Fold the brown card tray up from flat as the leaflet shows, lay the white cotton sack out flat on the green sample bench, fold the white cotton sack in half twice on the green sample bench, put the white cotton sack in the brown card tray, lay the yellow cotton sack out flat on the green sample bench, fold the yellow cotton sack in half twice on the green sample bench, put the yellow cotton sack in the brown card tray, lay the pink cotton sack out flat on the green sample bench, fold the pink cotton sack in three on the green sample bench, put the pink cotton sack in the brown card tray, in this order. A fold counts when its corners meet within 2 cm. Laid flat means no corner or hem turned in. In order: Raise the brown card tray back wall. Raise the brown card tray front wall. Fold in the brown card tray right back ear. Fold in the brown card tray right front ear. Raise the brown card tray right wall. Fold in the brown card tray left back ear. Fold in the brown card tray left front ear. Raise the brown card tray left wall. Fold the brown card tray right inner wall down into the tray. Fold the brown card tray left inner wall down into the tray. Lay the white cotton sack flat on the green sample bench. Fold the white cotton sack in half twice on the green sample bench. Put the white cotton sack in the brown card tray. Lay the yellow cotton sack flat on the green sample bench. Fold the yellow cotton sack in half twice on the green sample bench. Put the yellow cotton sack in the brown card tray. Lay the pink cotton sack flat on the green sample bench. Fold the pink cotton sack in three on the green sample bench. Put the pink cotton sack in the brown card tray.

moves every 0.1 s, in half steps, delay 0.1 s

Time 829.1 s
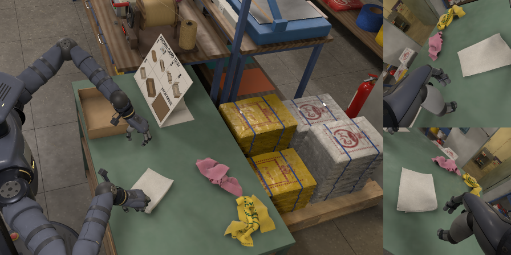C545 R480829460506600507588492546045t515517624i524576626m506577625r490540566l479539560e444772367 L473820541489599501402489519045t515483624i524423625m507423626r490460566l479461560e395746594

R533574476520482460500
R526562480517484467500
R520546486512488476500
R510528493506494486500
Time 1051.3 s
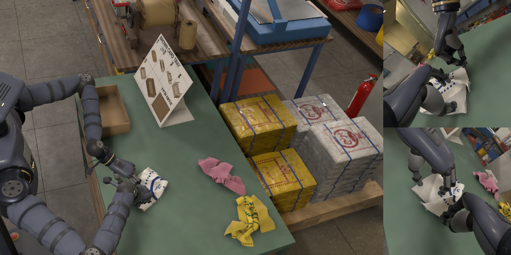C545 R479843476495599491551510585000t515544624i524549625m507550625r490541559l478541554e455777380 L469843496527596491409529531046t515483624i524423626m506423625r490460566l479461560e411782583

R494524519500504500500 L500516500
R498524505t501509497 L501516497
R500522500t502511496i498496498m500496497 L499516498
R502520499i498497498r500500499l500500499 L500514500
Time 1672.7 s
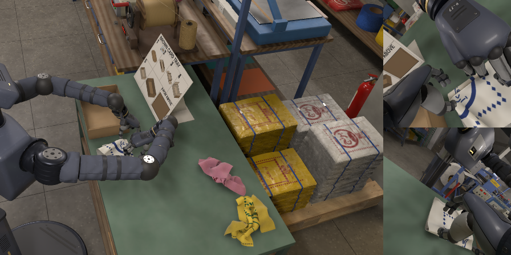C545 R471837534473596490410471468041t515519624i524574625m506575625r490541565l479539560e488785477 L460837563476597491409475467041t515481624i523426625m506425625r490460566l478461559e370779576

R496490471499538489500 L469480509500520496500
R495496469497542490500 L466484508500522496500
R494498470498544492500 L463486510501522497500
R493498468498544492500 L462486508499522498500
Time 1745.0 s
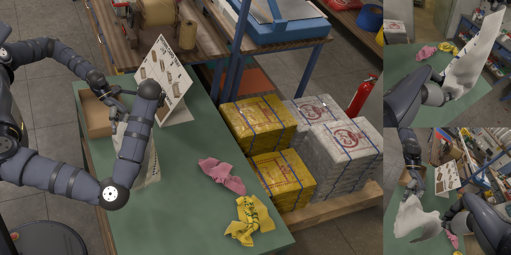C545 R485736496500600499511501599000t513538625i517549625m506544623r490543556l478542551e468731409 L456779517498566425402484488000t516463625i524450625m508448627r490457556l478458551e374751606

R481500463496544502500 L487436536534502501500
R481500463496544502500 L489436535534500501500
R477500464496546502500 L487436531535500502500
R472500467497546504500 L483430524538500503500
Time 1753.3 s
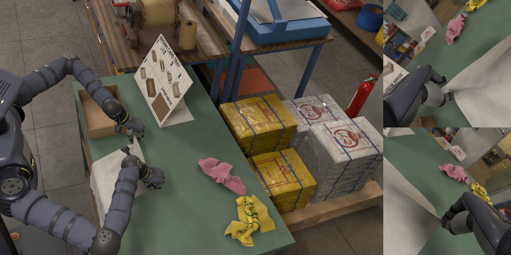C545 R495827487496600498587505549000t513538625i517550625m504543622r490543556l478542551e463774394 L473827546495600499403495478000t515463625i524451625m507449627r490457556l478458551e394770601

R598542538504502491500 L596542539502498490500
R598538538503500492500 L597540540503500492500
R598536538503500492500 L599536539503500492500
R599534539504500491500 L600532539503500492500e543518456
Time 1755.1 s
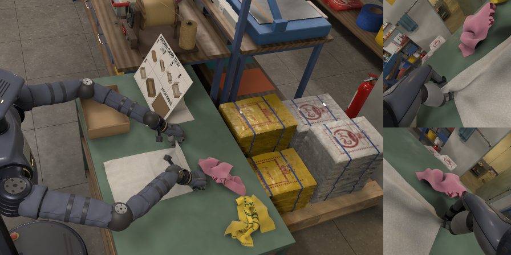C545 R541848504513599505587486548000t513538625i517550625m504543622r490543556l478542551e469787425 L518848564512599505403513477000t515463625i524451625m507449627r490457556l478458551e414785579

R501500497t501486499i504518501m502529504r500499505l500499504 L500502500t500513499i501481501m499481499r500501505l501501504
R501502497t500478500i501526500m501531503r500498505l500498505 Lt500521500i501477501m500477500r500502505l500502504
R499504498500498500500t500477500i501527500m500522501r500499504 L500502500499502498500t500522501i499481500m500479501l500501503
Rt500489500i500513499l500500502 Lt500512500i499488499m500490500r500500502
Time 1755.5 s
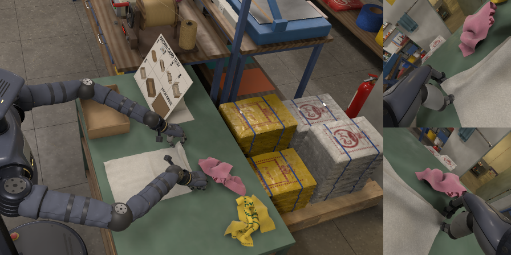C545 R542849504513599505587486548023t515528624i523564626m506568626r490542560l478540555e468787425 L518849564512599505403513477023t515472624i524435626m506433625r490458560l479460555e414785579

Rr500500502l501500502 Lt500504500r500500502l500500502
R500500500i500499500r500500502 L500500500r500500502
Rr500500502l500500502 Lr500500502
Rr500500502l500500502 Lr500500502l501500502
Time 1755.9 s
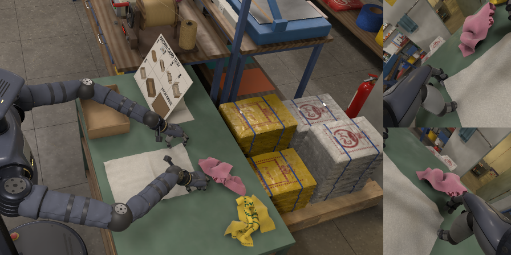C545 R541849504513599505586486548046t515516624i523577625m506577625r490541564l479539558e468788425 L518849564513599505403514478046t515484625i523423625m506423625r490459563l478460557e413786579

hold
Rr500499501
Rr500499501 Lr500501501l500501501
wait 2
R499492498t500498500i500503500m500503500 L506498504501500497500
R501484497 L513496507501500493500
R502474495504500498500i500502500 L518492509500500491500
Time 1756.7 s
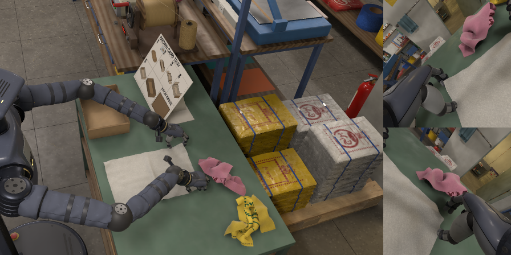C545 R541848504513599505586486549046t515516624i524577625m506577625r490540566l479539560e468787425 L519849564514599505404515478046t515484625i523423625m506423625r490460566l478461560e413786579

R501470493510498497500 L522484511499500489500
R500470487525496496500 L518470509
R500472482536494495500 L512456505501502497500
R501478479540492495500 L499452489497510504500
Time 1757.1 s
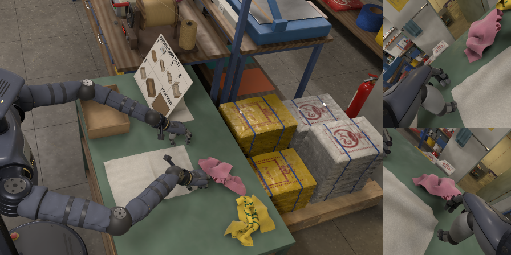C545 R542842503515598514585480548050t515515624i524579625m506580625r490540566l479539560e468787419 L523845566520598504405520478046t515484625i523423625m506423625r490460566l478461560e414786578

R502484481538490494500 L484462477493520508500
R502492486533490494500 L470470464488530513500
R502498490529490496500 L463476454486536516500
R500502491523490497500e498490483 L467480456488534515500e493488513
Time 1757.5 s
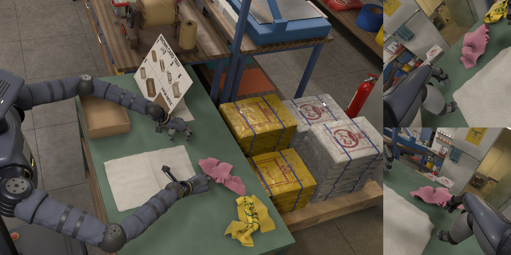C545 R542838500517589541581463546050t515515624i524579625m506580625r490540566l479539560e465790407 L520837561515599498401515491046t515484625i523423625m506423625r490460566l478461560e412781582

R501500493521494496500e505470493 L472484463488528513500e499492507
R502498495518496495500e514444506 L474486466490526512500
R502504490521494496500e514444515 L466490459488528513500
R500510487525490496500 L455494447484534513500
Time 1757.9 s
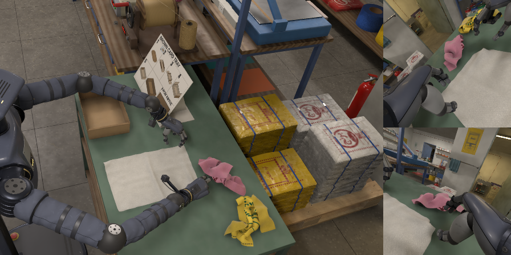C545 R542838499517581556577454544050t515515624i524579625m506580625r490540566l479539560e466784406 L513833552503599488401505513046t515484625i523423625m506423625r490460566l478461560e411780584

R493518490525486496500 L452498446483532511500
R495520494523488497500 L458502454486524507500
R496516497515492499500 L474504471490514503500
R498506501
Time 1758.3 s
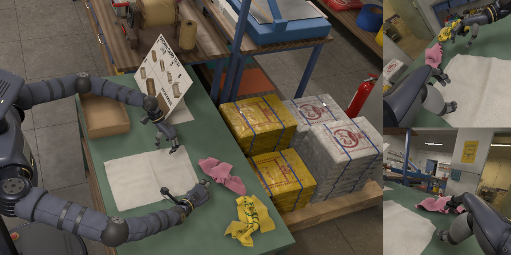C545 R542841497514569571572444540050t515515624i524579625m506580625r490540566l479539560e467782409 L503832541492597478406500534046t515484625i523423625m506423625r490460566l478461560e409783585

L497500499
hold
Li500499500
R495498496500498500500 L501502488503494501500t500505500i500494500m500495500
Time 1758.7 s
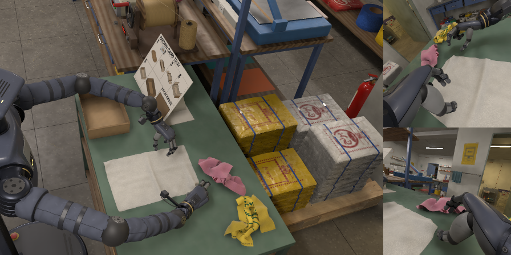C545 R542842497513567573572443540050t515515624i524579625m506580625r490540566l479539560e467784410 L502833540491597476407501536046t515484625i523423625m506423625r490460566l478461560e409784586

R489498488497496499500 L499506471505484502500
R484498477496494500500 L497512445509474500500
R477496469492490502500 L497516423513464498500
R474494466492488502500 L498516411516458496500e535468462
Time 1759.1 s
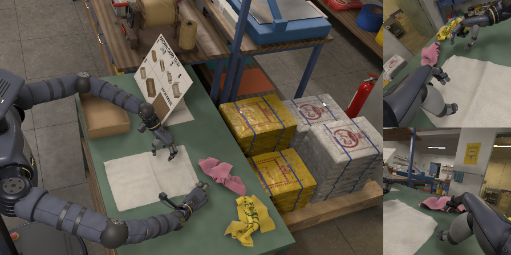C545 R539841494510569572570444544050t515515624i524579625m506580625r490540566l479539560e467782407 L502835531494598480402499522056t515488625i523418625m506418625r490460566l478461560e410782585

R473496464493488504500 L498518411517456498500
R474498466493488504500e492480471 L498518413515458499500
R475496468492488502500e491488469 L500520417514458497500
R481496476494490501500e494490479 L499524433512468496500
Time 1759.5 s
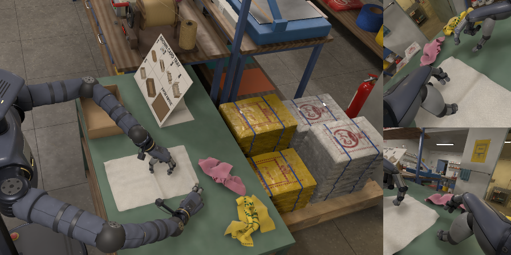C545 R533841486503573568567448553050t515515624i524579625m506580625r490540566l479539560e465776401 L502839513500600491400500491056t515488625i523417625m506418625r490460566l478461560e418778574

R490496485e495496487 L499530453506480499500
R495500496498498501500e496500493 L499536476
R498500501 L499538485500498500500
L499534489
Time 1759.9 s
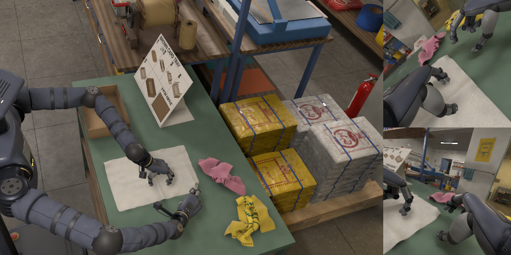C545 R531840483500575566565450557050t515515624i524579625m506580625r490540566l479539560e464775397 L502846504502600495403501478056t515489625i523417625m506418625r490460566l478461560e424780561

L499526489
L500514496
hold
hold
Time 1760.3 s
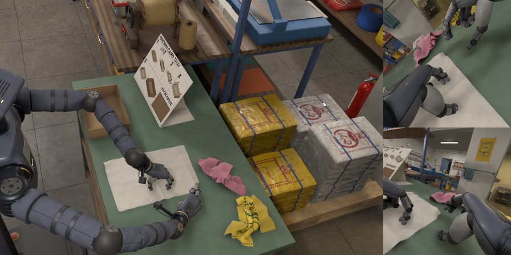C545 R531840483500575566565450557050t515515624i524579625m506580625r490540566l479539560e464775397 L502850502502600495402501478056t515489625i523417625m506418625r490460566l478461560e424784559

hold
L500500500
hold
L500504500
L500506500
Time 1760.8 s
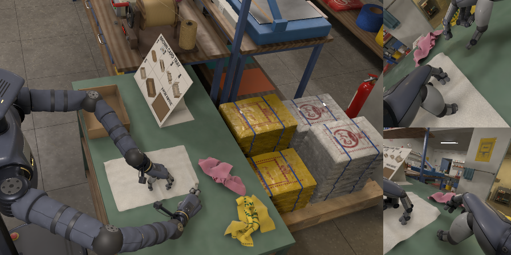C545 R531840483500575566565450557050t515515624i524579625m506580625r490540566l479539560e464775397 L502851502502600495402501478056t515489625i523417625m506418625r490460566l478461560e424784559

L500508500
hold
hold
Lt500494500i500505500m500505500
hold
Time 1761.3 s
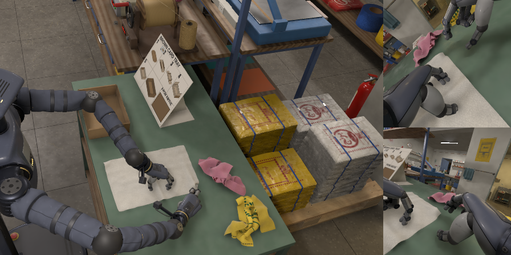C545 R530840483500575566565450557050t515515624i524579625m506580625r490540566l479539560e464775397 L502851502502600495402501478056t515489625i523417625m506418625r490460566l478461560e424784559

L498510501i500505500m500505500
Lt500495500i500505500m500505500
Li500505500m500505500
L501508502t500495500i500504500m500505500
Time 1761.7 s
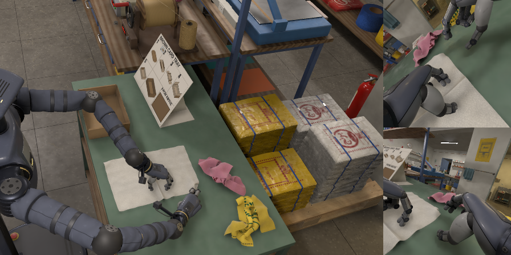C545 R530840483500575566565450557050t515515624i524579625m506580625r490540566l479539560e464775397 L501851502502600495402501478047t515486625i523424625m506424625r490460566l478461560e424784559

Li500504500m500505500
Lt501495500i500504500m500505500
L500510500t501495500i500504500m500505500
Lt501494500i500504500m500505500
